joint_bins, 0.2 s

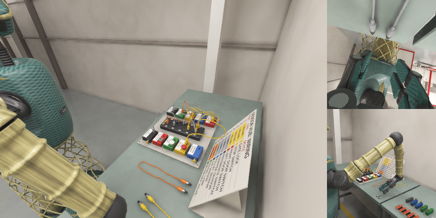R joints 140 36 -15 109 -3 -84 16, 442 -433 950, -67 59 -45, -66 -75 0, 50. Torso joints 636. Base. Camera 750 -791 1510, 3 85 -52, 100 -7 -5

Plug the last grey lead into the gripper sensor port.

126 129 128 127 128 129 127 114 128 128 128 128
